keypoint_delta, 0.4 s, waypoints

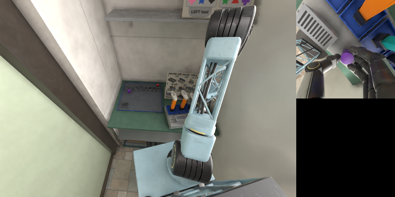R 396 836 481, -4 100 3, 63 0 78, 36, tips 0 -26 174, 30 17 174, 0 33 178, -30 17 175. Base. Camera 952, 0 77 64, 100 0 0

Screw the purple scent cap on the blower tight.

R495500501502500547515500462t500518494i500498500m500478495r500497500 B500500500
